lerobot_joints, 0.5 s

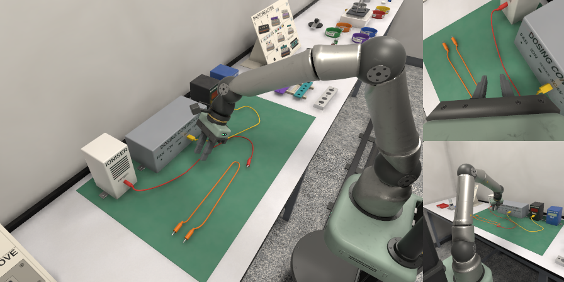R joints -38 24 -24 99 44 48 -74, 557 269 901, 17 45 -88, 91 -42 -4, 28. Torso joints 367. Base. Camera 177 762 1525, 42 -61 -68, -82 -57 0
{"j1.pos": -37.8, "j2.pos": 24.3, "j3.pos": -23.5, "j4.pos": 98.8, "j5.pos": 43.9, "j6.pos": 48.5, "j7.pos": -74.2, "grip.pos": 25, "t1.pos": 367.3, "forward.pos": 0.0, "left.pos": 0.0, "turn_left.pos": 0.0}

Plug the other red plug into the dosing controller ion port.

{"j1.pos": -24.0, "j2.pos": 21.5, "j3.pos": -20.3, "j4.pos": 103.3, "j5.pos": 36.2, "j6.pos": 66.7, "j7.pos": -116.6, "grip.pos": 25, "t1.pos": 367.5, "forward.pos": 0.0, "left.pos": -0.2, "turn_left.pos": 0.0}
